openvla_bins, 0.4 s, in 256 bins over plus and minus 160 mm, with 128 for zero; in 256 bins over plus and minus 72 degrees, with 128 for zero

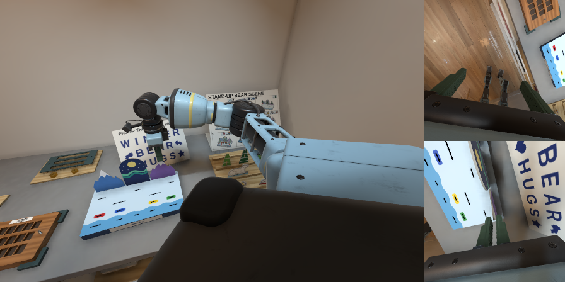R -202 61 623, -1 83 56, -31 -54 79, 9. L -426 179 103, 0 83 56, 45 -50 74, 110. Base. Head -63 34. Camera 536, 0 -83 -56

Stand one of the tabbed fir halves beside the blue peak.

180 94 122 128 129 129 46 128 128 128 128 128 128 255 128 128 128 128 128
